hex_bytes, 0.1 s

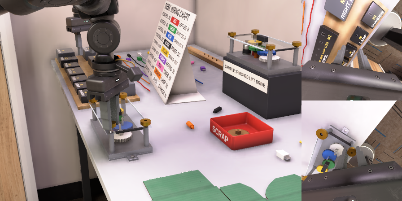R -107 375 875, 0 100 0, -43 0 -90, 25. L -240 318 1390, 0 100 0, -81 0 -59, 35. Base. Camera 1272, -1 35 94, 100 3 0

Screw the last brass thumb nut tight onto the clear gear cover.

7FE7FF814800800800D14800800800800800800AE8800800800
